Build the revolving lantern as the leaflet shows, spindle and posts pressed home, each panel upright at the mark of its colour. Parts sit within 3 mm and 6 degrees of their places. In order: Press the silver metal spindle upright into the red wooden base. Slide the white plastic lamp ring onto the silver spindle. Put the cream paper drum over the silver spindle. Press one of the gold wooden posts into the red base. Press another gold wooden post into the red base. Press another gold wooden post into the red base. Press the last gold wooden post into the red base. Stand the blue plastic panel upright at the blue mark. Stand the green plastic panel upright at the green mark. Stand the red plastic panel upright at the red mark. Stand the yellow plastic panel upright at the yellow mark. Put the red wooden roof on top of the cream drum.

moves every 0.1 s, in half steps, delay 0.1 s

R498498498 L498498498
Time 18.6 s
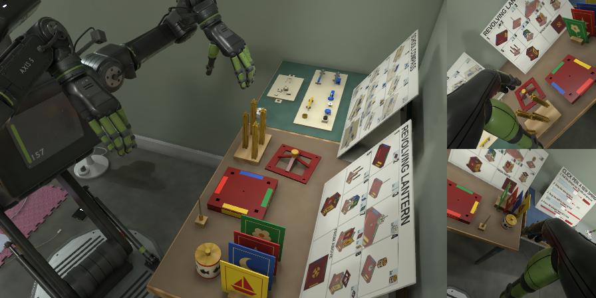C541 R439621403500600500581500441096t515488623i521606624m504606625r487607622l472604602e403583343 L501621463500600500419500559096t515512623i521394624m504394625r487393622l472396602e463616537

B500504504
B499513513
B499526525
B498538536
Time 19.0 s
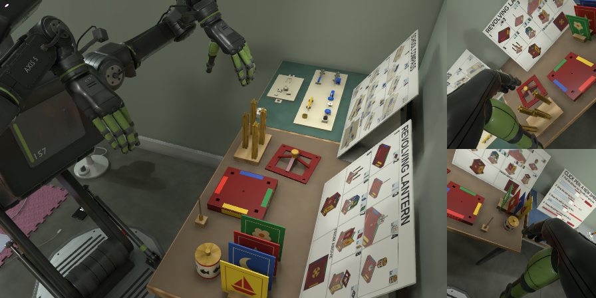C541 R441621406500600500582500443096t515488623i521606624m504606625r487607622l472604602e406583346 L501621468500600501418500557096t515512623i521394624m504394625r487393622l472396602e462616540

B497546543
B496550547
B497548546
B497543541
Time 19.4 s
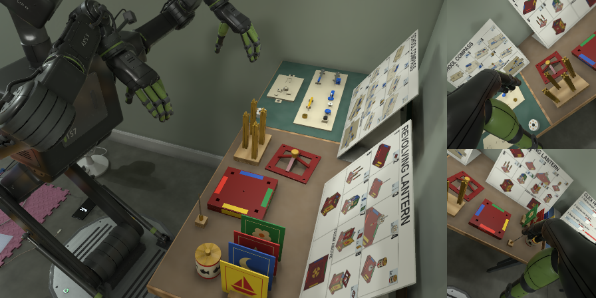C541 R456621435500600500589500455096t515488623i521606624m504606625r487607622l472604602e426583367 L507622503500600500411500545096t515512623i521394624m504394625r487393622l472396602e459616566

R493498491 B498535533
B499524523
B499510511
hold
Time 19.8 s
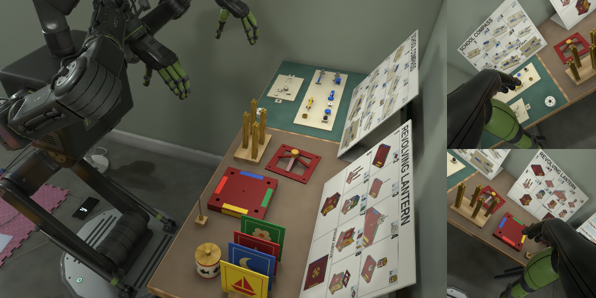C541 R462621453500600499593500463096t515488623i521606624m504606625r487607622l472604602e441583385 L507622526500600499407500537096t515512623i521394624m504394625r487393622l472396602e453615587

hold
hold
hold
hold
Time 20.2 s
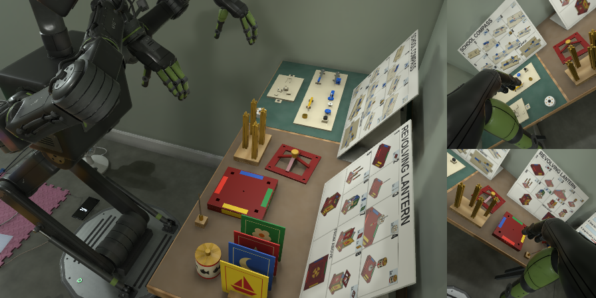C541 R461621452500600500593500463096t515488623i521606624m504606625r487607622l472604602e441583385 L507621524500600500407500538096t515512623i521394624m504394625r487393622l472396602e452615588

hold
hold
hold
hold
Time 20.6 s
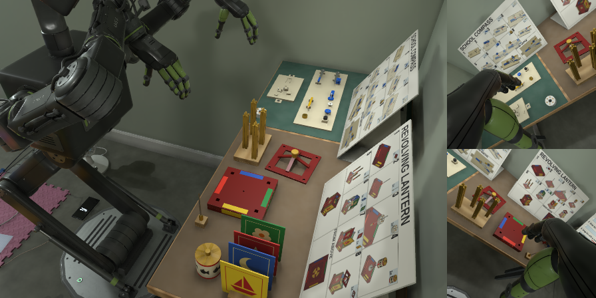C541 R462621452500600500593500463096t515488623i521606624m504606625r487607622l472604602e441583386 L507621525500600500407500537096t515512623i521394624m504394625r487393622l472396602e452616588

E499500
E484500
E455500
E422500
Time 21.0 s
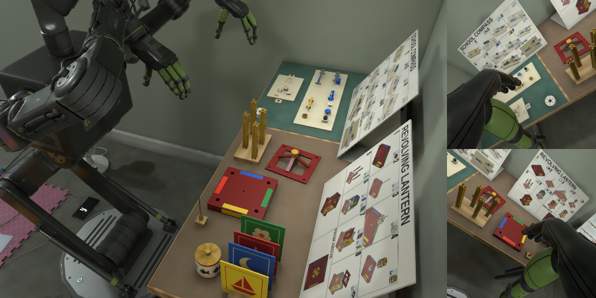C541 R462621452500600500593500463096t515488623i521606624m504606625r487607622l472604602e441583386 L507621525500600500407500537096t515512623i521394624m504394625r487393622l472396602e452616588

E397500
E390500
E404500
E436500
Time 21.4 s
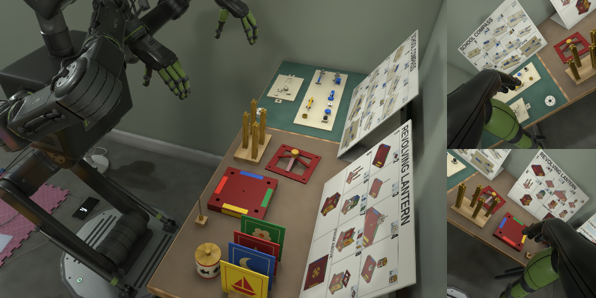C541 R462621452500600500593500463096t515488623i521606624m504606625r487607622l472604602e441583386 L507621525500600500407500537096t515512623i521394624m504394625r487393622l472396602e452616588

hold
hold
hold
hold
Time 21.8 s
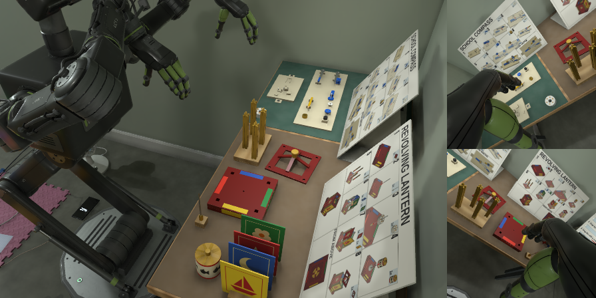C541 R462621452500600500593500463096t515488623i521606624m504606625r487607622l472604602e441583386 L507621525500600500407500537096t515512623i521394624m504394625r487393622l472396602e452616588

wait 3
Ri499500500m500496500
Ri497500500m500476497r500484501l500495502
Ri496500500m501449480r500456492l502471507
Ri495500500m502444456r502437465l506442492
Rm502464456r503451448l507441464
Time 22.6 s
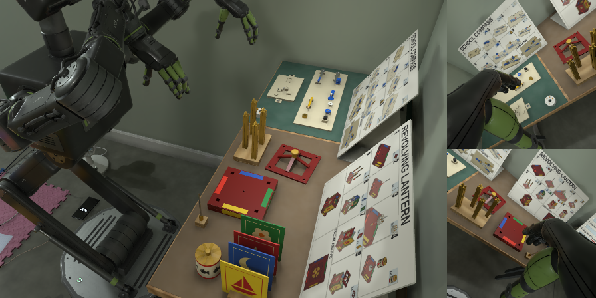C541 R462621452500600500593500463090t515488623i519606624m504580621r487588622l472596606e441583386 L507621525500600500407500537096t515512623i521394624m504394625r487393622l472396602e452616588

Rm501487472r502477456l505465455
Rm501497491r501496479l501492465
Rm500499495r500500495l500500488
Rr500500498l501500498
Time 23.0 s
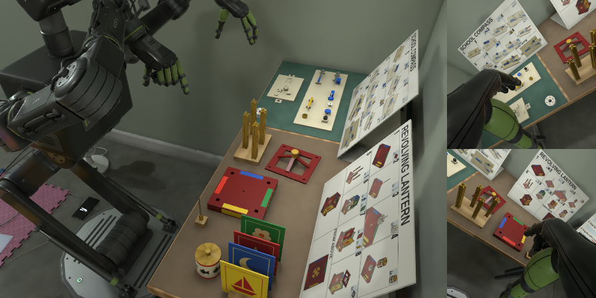C541 R462621452500600500593500463072t515488623i515605624m506544578r490540570l478539565e441583386 L507621525500600500407500537096t515512623i521394624m504394625r487393622l472396602e452616588

R499500496500498500500t500501500r500501496l501500497
R501504491500494500500l500501497e493498488
R504506483500490500500t500502501i500498501r500500498e486496475
R507508476500484500500e479496463
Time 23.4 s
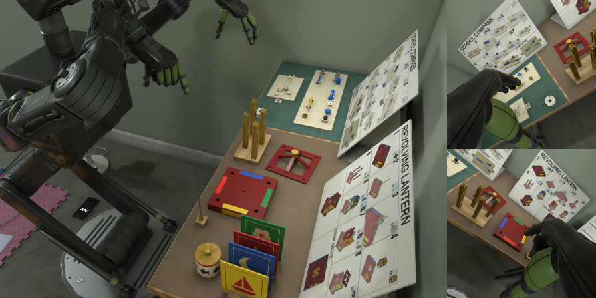C541 R462621452500600500594500465071t515489623i515605624m506544575r490540567l479539560e441583385 L507621525500600500407500537096t515512623i521394624m504394625r487393622l472396602e452616588

R510512470500478500500t500504501i500496501e473500453
R514518464500472500500e468508442
R515520462502468499500t500504501i500496501e467518438
R514520460502468499500t500508502i500493502m500500499r500501499l500500499
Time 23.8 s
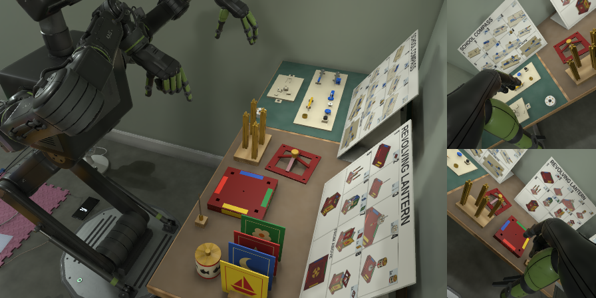C541 R464625446500600499598500480065t515492624i515601625m506544575r490540566l479539560e435583375 L507621525500600500407500537096t515512623i521394624m504394625r487393622l472396602e452616588

R513522458500468500500t500503500i500497500r500501500l501500500
R514520460500468500500t500510502i500490502r500500499l500500499
R514518460500468500500t500498499i500501499r500500501l501500500
R512520461500468500500t500501499i500498499m500500501
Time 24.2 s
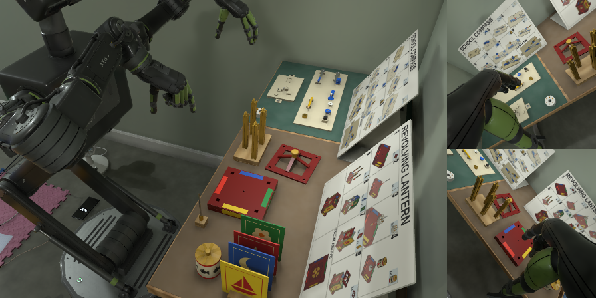C541 R468629438500600500600500504056t515498625i515595626m506544574r490540566l479539559e430592361 L507621525500600500407500537096t515512623i521394624m504394625r487393622l472396602e452616588

R512522459499468498500l500500501
R513520458501468497500t500502499i500497499
R513518458502468499500t500504500i500495500
R513520456500468500500t500505500i500494500
